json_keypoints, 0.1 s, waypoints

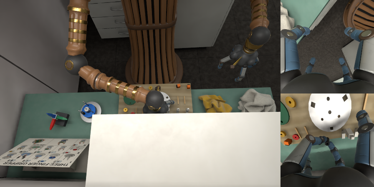R 619 30 80, 0 0 -100, 81 58 0, 10, tips 0 -15 178, 120 0 175, 0 15 179, -129 0 171. L 340 500 108, 0 0 -100, -1 -100 0, 150, tips 0 85 179, 85 0 179, 0 -84 179, -84 0 179. Base. Camera 861 50 1125, -33 -10 -94, -1 99 -10
{"right": {"points": [619.2, 30.2, 200.3, 606.6, 21.3, 80.4, 630.9, 38.6, 80.2], "thumb": [0.0, -14.8, 178.2], "index": [120.1, 0.0, 175.4], "middle": [0.1, 14.6, 178.6], "ring": [-128.6, 0.0, 171.4]}, "left": {"points": [340.5, 500.6, 228.5, 339.9, 415.6, 108.6, 341.1, 585.3, 108.3], "thumb": [0.0, 84.9, 179.1], "index": [84.6, 0.4, 179.2], "middle": [0.1, -84.4, 179.4], "ring": [-84.4, 0.0, 179.2]}, "base": [0.0, 0.0, 0.000]}

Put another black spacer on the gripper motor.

{"right": {"points": [616.6, -23.1, 230.2, 608.0, -29.0, 110.3, 624.2, -17.3, 110.2], "thumb": [0.0, -6.7, 173.0], "index": [117.1, 0.0, 176.4], "middle": [-0.1, 2.4, 172.2], "ring": [-128.3, 0.0, 171.9]}, "left": {"points": [340.6, 499.7, 228.5, 340.0, 415.0, 108.5, 341.2, 584.4, 108.5], "thumb": [0.0, 85.1, 179.1], "index": [84.5, 0.3, 179.2], "middle": [0.1, -84.7, 179.4], "ring": [-84.7, 0.0, 179.2]}, "base": [0.0, 0.1, 0.001]}
